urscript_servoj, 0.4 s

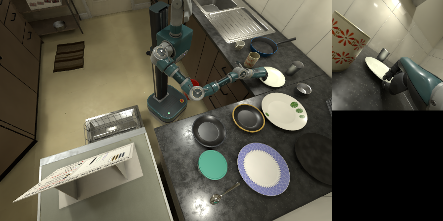R joints 67 1 -69 78 27 -32 35, 626 301 887, 40 50 -77, 49 59 64, 4, tips 15 31 124, 20 47 124, 4 53 124, -12 52 122, -28 52 109. Torso joints 530. Base. Camera 624 -715 1729, -32 36 -88, 73 68 1
servoj([1.1754, 0.0209, -1.2085, 1.3560, 0.4797, -0.5568, 0.6169])
rq_move(244)
set_thumb([0.015, 0.031, 0.124])
set_index([0.020, 0.047, 0.124])
set_middle([0.004, 0.053, 0.124])
set_ring([-0.012, 0.052, 0.122])
set_little([-0.028, 0.052, 0.109])
set_torso([0.530])
set_base([0.000, 0.000, 0.0000])

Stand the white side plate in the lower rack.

servoj([1.2436, 0.0179, -1.2178, 1.3562, 0.5685, -0.6167, 0.5975])
rq_move(255)
set_thumb([0.020, 0.070, 0.105])
set_index([0.018, 0.025, 0.112])
set_middle([0.005, 0.042, 0.119])
set_ring([-0.011, 0.043, 0.118])
set_little([-0.027, 0.049, 0.109])
set_base([0.000, 0.000, -0.0002])
